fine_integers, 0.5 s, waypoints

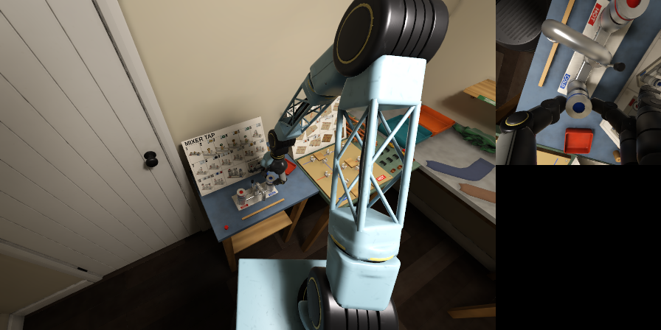R 591 100 107, 3 6 -100, 64 77 6, 34, tips 0 -30 175, 30 105 172, 0 27 178, -30 99 175. Base. Camera 17 205 906, 64 1 -77, 1 -100 0
59107,9989,10736,10606,29449,1019,3391,0,-2972,17537,3034,10547,17193,0,2749,17755,-3034,9926,17488,0,0,0

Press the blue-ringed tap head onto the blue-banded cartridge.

59142,10023,8929,10612,29453,998,1881,0,-858,16757,3034,10908,16920,0,-386,16460,-3034,9904,17501,-2,4,-1
